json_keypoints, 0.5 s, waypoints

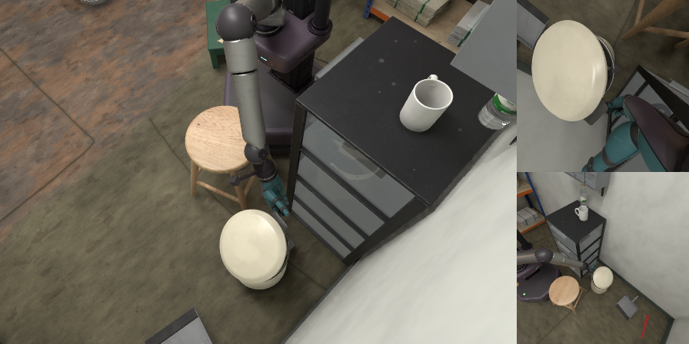R 489 509 505, 17 94 -30, -5 -30 -95, 96, tips 15 -12 123, 21 102 125, 4 106 125, -13 107 122, -28 104 102. Camera 736 711 1565, -25 -32 -91, -72 70 -4
{"arm": {"points": [468.6, 396.3, 541.1, 492.4, 526.1, 559.8, 486.0, 491.3, 449.3], "thumb": [15.0, -12.2, 123.0], "index": [20.9, 101.7, 124.9], "middle": [3.9, 106.3, 125.3], "ring": [-12.5, 106.7, 121.6], "little": [-28.2, 104.4, 102.2]}}

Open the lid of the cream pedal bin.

{"arm": {"points": [489.3, 391.9, 597.4, 528.1, 517.1, 621.6, 518.8, 487.9, 509.7], "thumb": [14.9, -12.0, 123.1], "index": [20.9, 96.7, 125.9]}}
